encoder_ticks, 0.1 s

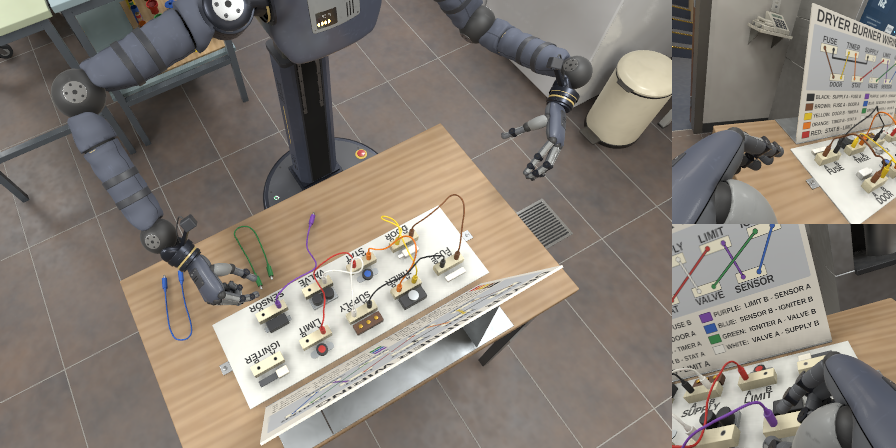R joints 47 87 -87 90 22 22 118, 491 -439 95, 28 75 -59, 94 -35 -1, 12, tips 15 28 124, 15 66 126, 7 43 74, -10 41 66, -22 39 59. L joints 17 31 3 88 88 -74 0, 539 236 140, -16 -79 -59, -96 25 -9, 96, tips 15 12 123, 21 -106 124, 4 -106 125, -13 -107 122, -28 -104 102. Torso joints 764. Camera 941 -442 1131, -42 20 -89, 51 86 -4
2581,3037,1058,3070,2302,2296,3395,12,15,28,124,15,66,126,7,43,74,-10,41,66,-22,39,59,2240,2405,2076,3052,3047,1205,2043,96,15,12,123,21,-106,124,4,-106,125,-13,-107,122,-28,-104,102,764

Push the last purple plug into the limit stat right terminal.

2566,3050,1062,3099,2363,2274,3360,12,15,28,124,14,66,125,7,44,74,-10,41,66,-21,39,59,2241,2405,2075,3051,3046,1205,2043,96,15,12,123,21,-106,124,4,-106,125,-13,-107,122,-28,-104,102,764
